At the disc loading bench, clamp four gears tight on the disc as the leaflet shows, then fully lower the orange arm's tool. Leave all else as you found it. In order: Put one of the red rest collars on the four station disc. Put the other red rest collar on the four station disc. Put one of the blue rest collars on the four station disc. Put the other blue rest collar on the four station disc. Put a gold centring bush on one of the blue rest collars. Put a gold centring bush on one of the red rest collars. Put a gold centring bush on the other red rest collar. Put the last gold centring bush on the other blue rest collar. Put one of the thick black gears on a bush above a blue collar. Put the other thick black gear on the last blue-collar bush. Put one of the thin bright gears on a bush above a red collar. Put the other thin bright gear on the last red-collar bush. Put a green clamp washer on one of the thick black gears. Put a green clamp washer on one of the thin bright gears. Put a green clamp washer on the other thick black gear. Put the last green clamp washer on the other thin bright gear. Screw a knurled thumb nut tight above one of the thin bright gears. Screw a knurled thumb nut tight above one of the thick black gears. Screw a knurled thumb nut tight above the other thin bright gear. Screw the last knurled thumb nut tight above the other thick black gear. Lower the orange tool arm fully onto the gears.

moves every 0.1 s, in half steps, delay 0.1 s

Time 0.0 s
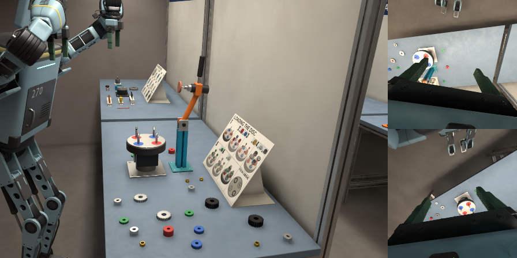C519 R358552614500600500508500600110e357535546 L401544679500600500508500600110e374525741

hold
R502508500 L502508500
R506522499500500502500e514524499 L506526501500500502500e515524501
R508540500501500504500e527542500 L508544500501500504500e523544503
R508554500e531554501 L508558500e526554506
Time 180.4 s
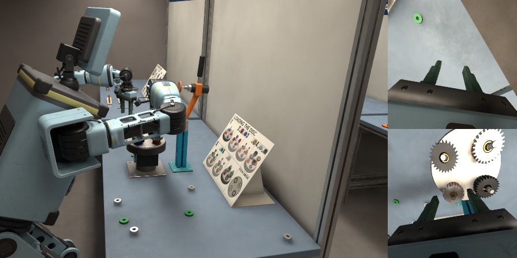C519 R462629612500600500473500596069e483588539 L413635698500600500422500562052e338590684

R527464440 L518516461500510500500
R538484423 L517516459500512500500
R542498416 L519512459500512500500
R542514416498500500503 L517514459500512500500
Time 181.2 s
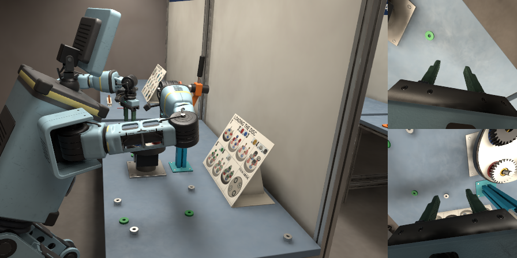C519 R477628581501600501473500596063e494588510 L420642681500600501432499574057e343592684

R538536423e505518417 L517514459500510500500
R538536423500500500497 L517516459500510500500e520502499
R538534423e494516415 L517518459500512498500
R538540423499500502496 L513526460500512500500
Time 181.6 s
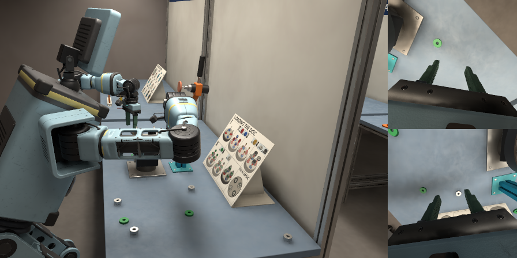C519 R485636564500600501473500596057e495592491 L424646672499600500439499579062e347591684

R540530425 L518520463500512498500
R537540421 L513534466498512500503
R536534426 L514532470500512500500
R536536426 L510538473500510500495
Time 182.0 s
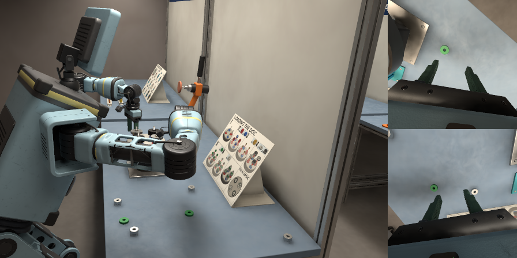C519 R494643547500600500473500596053e492597473 L427651664500600500446500584065e352593683

R537540428 L509540477500510500500
R534550435 L504544483500510500500
R529566448 L504546489500510500500
R518574465e485512473 L503544493500508500500
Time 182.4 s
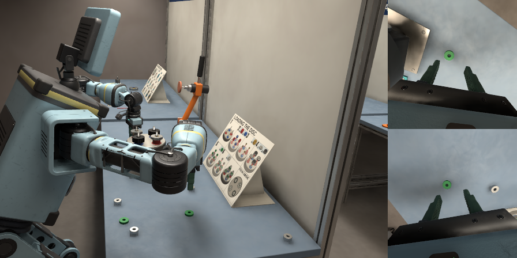C519 R501653533500600500473500596053e486601458 L428660659500600500453500588060e355597683

R508568484 L501536498
R505554495 L500528500
R501544498 L502520501
R500528500 L502514500
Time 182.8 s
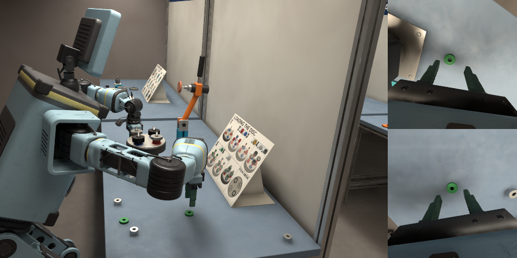C519 R503667529500600500473500596053e484604455 L429668659500600500455500589060e356601683

R500512500
hold
hold
L500500502
R500502500500500500497 L500504500500500500503
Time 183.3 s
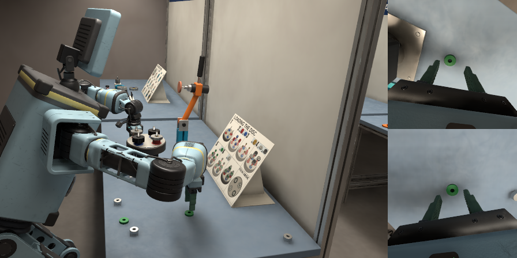C519 R503670529500600500473500596053e484605455 L429669659500600500455500589060e357601683

R500508500 L500510500
R498518499 L500520498500500500492
R498524499500500500497 L501528498
R498526499500500500495 L501532498500500500490
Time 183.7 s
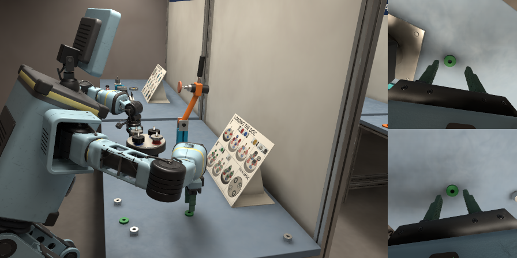C519 R503671529500600500473500596050e484606455 L429671659500600500455500589062e357602683

R498526499 L502530500
R497524497 L500524500
R500518498 L500520498
R500510498 L500512500
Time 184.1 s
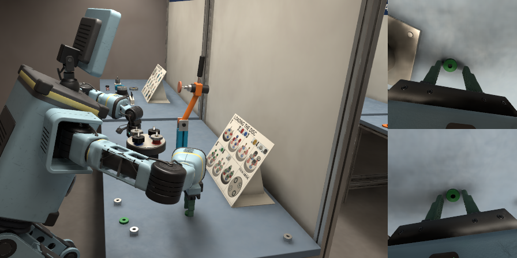C519 R502677529500600500473500596045e484607455 L429677659500600500455500589052e358605682

R500504500
hold
R500500500500500500493 L500500500500500500492
hold
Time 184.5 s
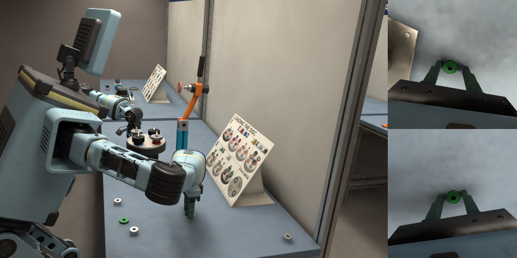C519 R502678528500600500473500596045e484608455 L429679659500600500455500589052e358606682

hold
hold
R500500500500500500462 L500500500500500500460
L500500500500500500460
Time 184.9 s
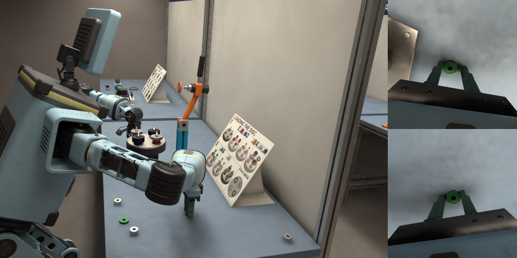C519 R502678528500600500473500596038e484608455 L429679659500600500455500589044e358606682

L500500500500500500467
hold
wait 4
R500488500 L500486500
R500476500 L502470500
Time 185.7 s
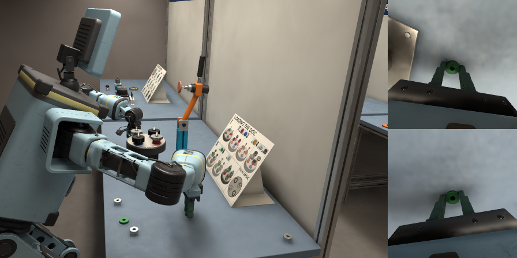C519 R502678528500600500473500596032e484608455 L429679659500600500455500589032e358606682

R500462502 L501452498
R499452502 L500440498
R497438505 L500428498e496462501
R495432505 L500420498
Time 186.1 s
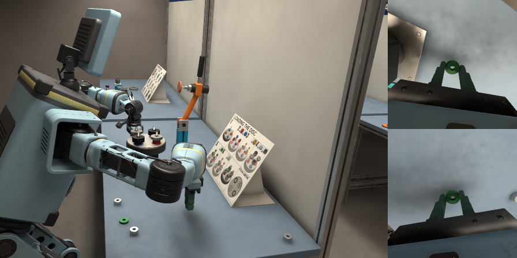C519 R502669529500600500473500596032e484606454 L429667658500600500455500589032e357602683

R492434510 L500418498
R489440515 L498420499
R486440520 L498418500
R483442524 L500418500
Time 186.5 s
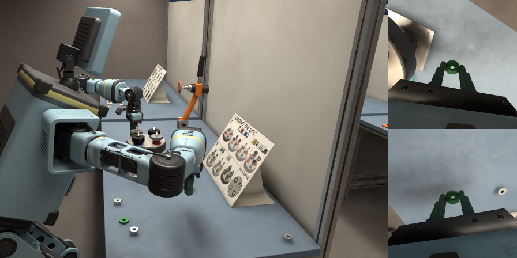C519 R500655532500600500473500596032e485602455 L429650658500600500455500589032e356594683

R478444530 L500418500
R477446534 L502416500
R474452539e517478537 L508420492500504500500e515458492
R473458541 L519426483500506500500
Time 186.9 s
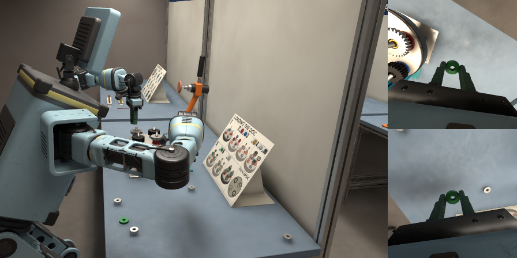C519 R496643538500600500473500596032e488598461 L429632658500600500455500589032e356588682

R471458544 L536444469500506500500
R469460544 L549466456500504500500
R468460547 L558484448500506500500
R468460547 L561498447500506500500
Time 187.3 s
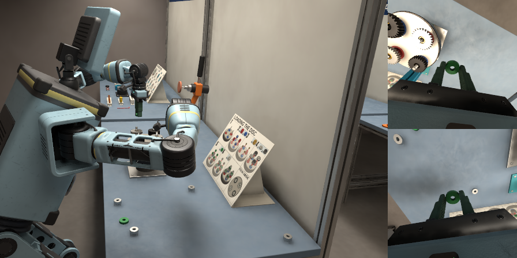C519 R489634548500600500473500596032e491594471 L438621650500600500459500591032e365581679

R468462547e510474553 L561506445500506500500e568490468
R468464547 L561506445500506500500
R472466539 L553504453500504498500
R477468534 L544502461500502498500
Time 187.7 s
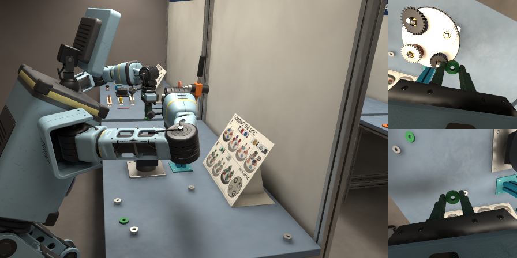C519 R482626558500600500473500596032e494589482 L451622638499600500463500593032e381579672

R483478524 L532504472
R488484519 L524504480
R494492510 L512502489
hold
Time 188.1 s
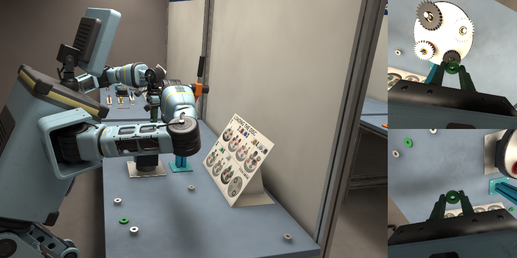C519 R479621563500600500473500596032e495586489 L457623632500600500464500593032e389579667

R500500500
hold
L500502500
L500504500
L500506502
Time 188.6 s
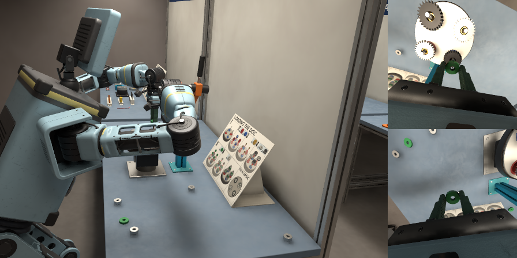C519 R479621563500600500473500596032e495586490 L457623632500600500464500593032e389579666

L499510502
L499514504
L501514504
L500512502
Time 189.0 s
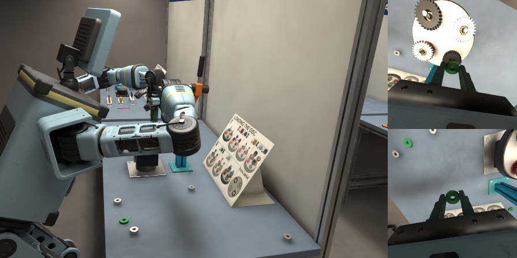C519 R479621563500600500473500596032e495586490 L457625633500600500464500593032e389580667

L500510500
L500508500
hold
hold
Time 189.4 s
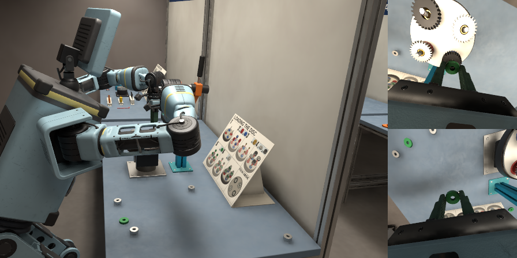C519 R479621563500600500473500596032e495586490 L457627633500600500464500593032e389581667

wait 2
L500500498
L501502498
L501504498
L500506500
L500506500
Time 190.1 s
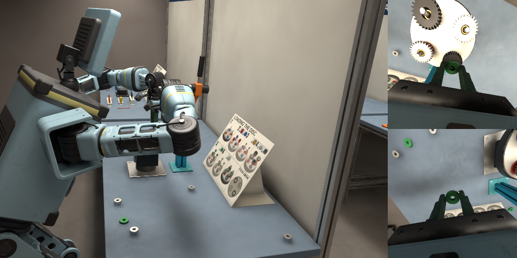C519 R479621563500600500473500596032e495586490 L457628633500600500464500593032e389582667

L500504500
L500504498
L500506500
L500508500
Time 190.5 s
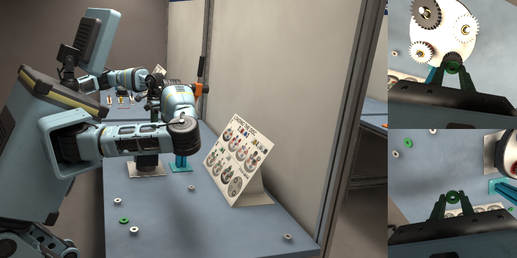C519 R479621563500600500473500596032e495586490 L457629633500600500464500593032e389582667

L500508500
L498508500
L498508500
L500510500
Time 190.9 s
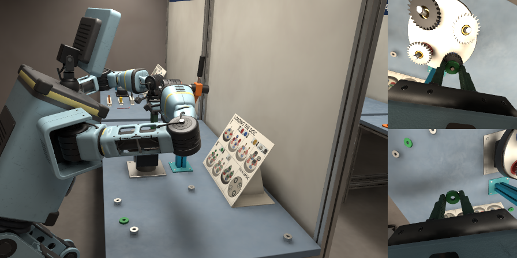C519 R479621563500600500473500596032e495586490 L457631633500600500464500593032e389583668

L500508500500502500500
L500506500
hold
L500504500
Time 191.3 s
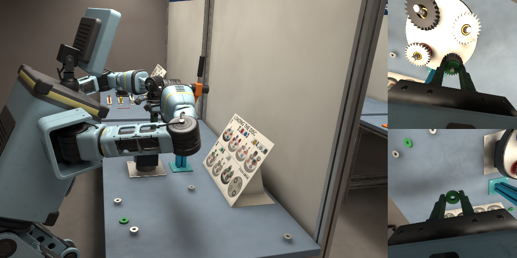C519 R479621563500600500473500596032e495586490 L457632633500600500464500593032e389584668

L500504500
L500504500
hold
hold
L500502500500500500516
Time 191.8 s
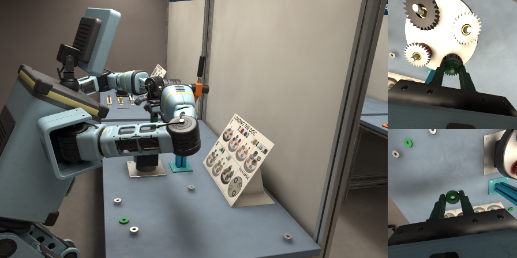C519 R479621563500600500473500596032e495586490 L457633633500600500464500593032e389584668

hold
L500502500
hold
L500492500
L500478500e500482498
